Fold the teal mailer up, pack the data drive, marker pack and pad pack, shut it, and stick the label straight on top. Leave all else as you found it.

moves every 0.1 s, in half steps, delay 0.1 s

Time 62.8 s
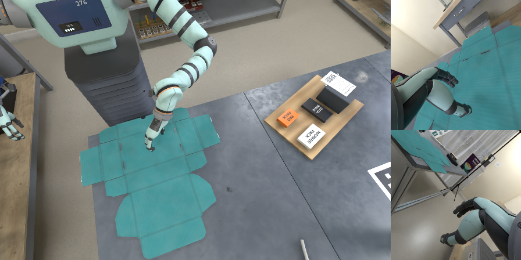C561 R327672346511598485550482415053t513507605i518572606m503574605e263602419 L462666332500600500551500586053t513493605i518428605m504427605e508635416

R550496516485480490500t500501500i500499500m500499500 L503506503t500504500i500498500m500501500
R550498518485480490500i500501500m500499500 L501506502
R553498521485482490500 L500506500t500506500
R556498522486484487500 L501506502
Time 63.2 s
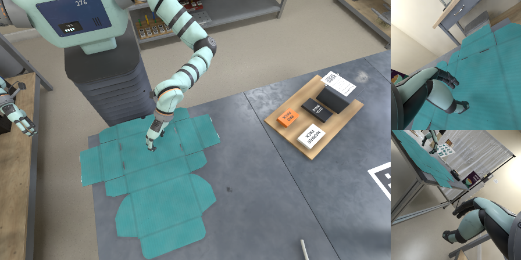C561 R339672348520595476560468426045t513512604i518569605m503571605e265610421 L462668332500600500551500586044t513488604i518432605m504431605e507635417

R556498522488484485500t500498500 L501506502
R556500524490484484500 L501506502
R557500526490486484500 L501506502
R559498528490486484500 L499506502
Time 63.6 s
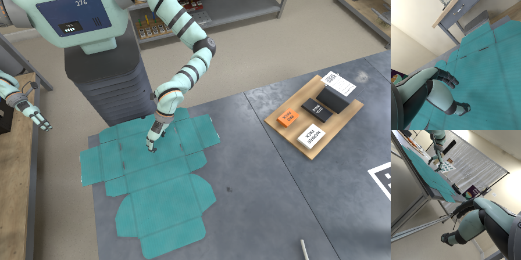C561 R352672353533589470564455438049t513508605i518570605m503570605e268619424 L463670332500600500551500586048t513491604i518430605m504430605e507636417

R559498528490486484500 L499506502
R557500528490486486500 L501506502
R558502530490486486500 L502506501
R556502530490486486500 L501506502
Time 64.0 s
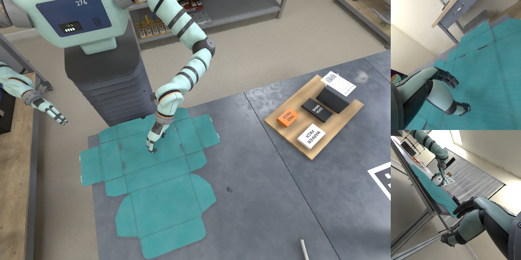C561 R364672358545583467564444447049t513508605i518570605m503570605e273629426 L462672332500600500551500586048t513491604i518430605m504430605e506637417

R554500531491488488500 L501504502
R553500529492488488500 L501504502
R551502530492488488500 L500504500
R550502530492488488500 L500504500
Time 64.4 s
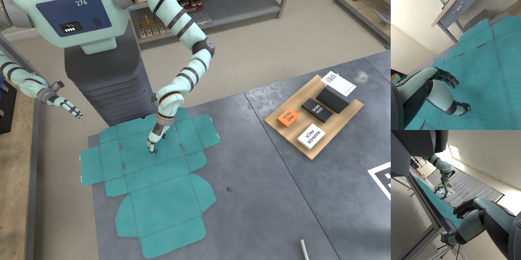C561 R378673365557574465562433459049t513508605i518570605m503570605e279637426 L463674332500600500551500586048t513491604i518430605m504430605e506638418

R550502530493488489500 L500504500
R550502530491488490500 L499504502
R545502527493490489500 L499502502
R526498518 L501500502
